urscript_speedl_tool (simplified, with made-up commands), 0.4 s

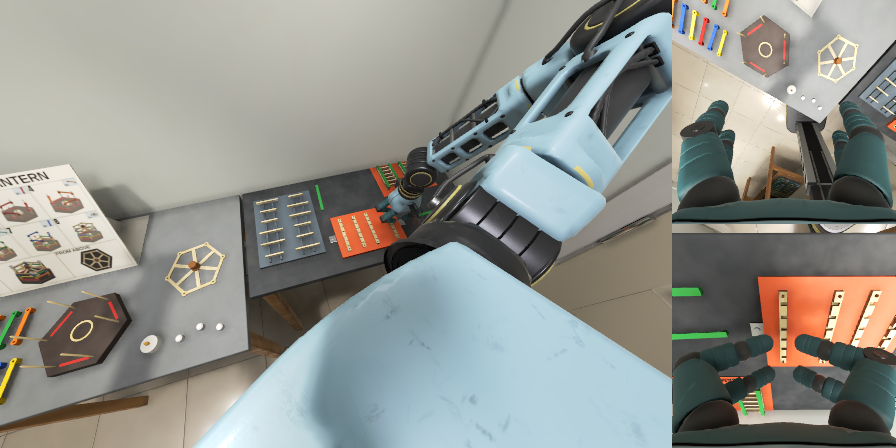R 183 564 398, -3 99 10, -96 0 -28, 18, tips 19 -17 109, 19 17 109, -19 17 109, -19 -17 109. L -521 249 78, 0 100 0, 69 0 73, 112, tips 19 66 131, 19 -66 131, -19 -66 131, -19 66 131. Base. Head -47 57. Camera 1429, 0 84 55, 100 0 0

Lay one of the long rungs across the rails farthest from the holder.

right: speedl(in_tool([-0.001, -0.001, 0.001, 0.00, 0.00, 0.00]), a=5)
right: rq_move(150)
right: set_thumb([0.000, -0.051, 0.048])
right: set_index([0.000, 0.051, 0.048])
right: set_middle([0.000, 0.054, 0.048])
right: set_ring([0.000, -0.053, 0.048])
left: speedl(in_tool([0.001, 0.001, 0.000, 0.00, 0.00, 0.00]), a=5)
left: rq_move(0)
left: set_thumb([0.000, 0.000, 0.000])
left: set_index([0.000, 0.000, 0.000])
left: set_middle([0.000, 0.000, 0.000])
left: set_ring([0.000, 0.000, 0.000])
set_base([0.000, 0.000, 0.000])
set_head([0.00, 0.00])
